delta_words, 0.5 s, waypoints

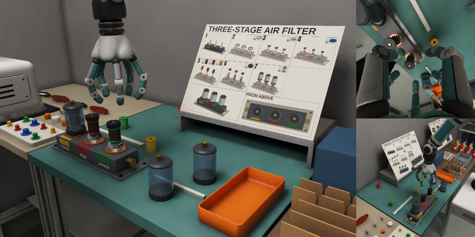R -158 206 774, 1 100 0, 77 -1 -64, 82, tips 0 -49 147, 46 -15 146, 29 40 147, -29 40 146, -47 -15 146. Base. Camera 391, -1 33 94, 100 3 0

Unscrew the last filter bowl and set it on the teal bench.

R left 125 up 5 away 65 cw 34 tipleft 1 open 1t500500500i500500500m500500500r500500500l500500500 B500500500
